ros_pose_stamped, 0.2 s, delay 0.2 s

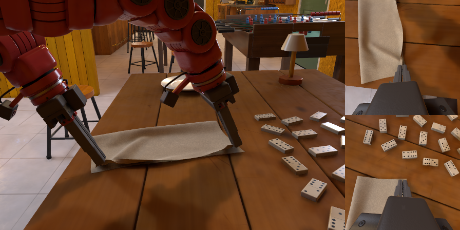R 600 -439 27, 36 -20 -91, -49 -87 -1, 2. L 371 -296 27, 35 -25 -90, -57 -82 1, 2. Camera 176 -720 289, 62 68 -38, 73 -68 -3
right_pose: {position: {x: 0.5999, y: -0.4390, z: 0.0268}, orientation: {x: 0.946, y: -0.249, z: 0.204, w: 0.050}}
right_gripper: {position: 0.0016}
left_pose: {position: {x: 0.3708, y: -0.2957, z: 0.0266}, orientation: {x: 0.932, y: -0.289, z: 0.208, w: 0.069}}
left_gripper: {position: 0.0018}

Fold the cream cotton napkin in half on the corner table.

right_pose: {position: {x: 0.5972, y: -0.4448, z: 0.0220}, orientation: {x: 0.945, y: -0.249, z: 0.203, w: 0.050}}
right_gripper: {position: 0.0136}
left_pose: {position: {x: 0.3676, y: -0.2995, z: 0.0198}, orientation: {x: 0.932, y: -0.289, z: 0.207, w: 0.068}}
left_gripper: {position: 0.0138}
